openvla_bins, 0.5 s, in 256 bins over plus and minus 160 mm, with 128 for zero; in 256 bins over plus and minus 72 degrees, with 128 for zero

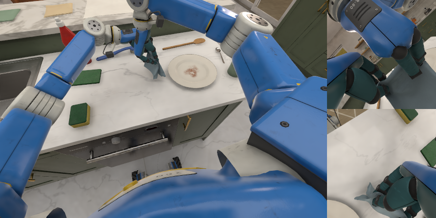R -39 -212 536, 53 27 81, -78 53 33, 0, tips 13 38 125, 21 50 125, 3 50 126. L -67 -274 574, 52 27 81, -78 53 33, 0, tips 15 -44 122, 22 -56 125, 3 -52 124. Base. Camera 472, 0 -51 -86

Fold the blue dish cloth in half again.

106 145 140 130 133 125 0 128 128 128 128 128 128 128 128 128 108 145 139 131 133 125 0 128 128 128 128 128 128 128 128 128 128 128 128
